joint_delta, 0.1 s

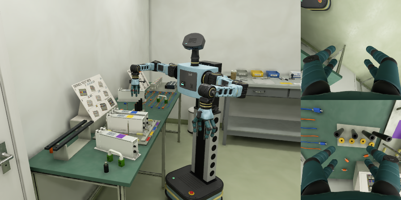R joints 91 98 -86 124 92 -93 -22, 354 -402 171, 3 0 -100, 66 75 1, 69, tips 19 -42 131, 19 43 131, -19 43 131, -19 -42 131. L joints 93 76 -83 74 88 -98 -93, 470 535 202, 3 0 -100, 1 100 0, 69, tips 19 42 131, 19 -43 131, -19 -43 131, -19 42 131. Torso joints 729. Base. Camera 1288 1328 725, -51 -81 -30, -84 53 -1

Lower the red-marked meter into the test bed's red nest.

R501608499465500494346500t500500500i500501500m500501500 L501499500499499499500501i500500500m500500500r500500500 T499 B500500500
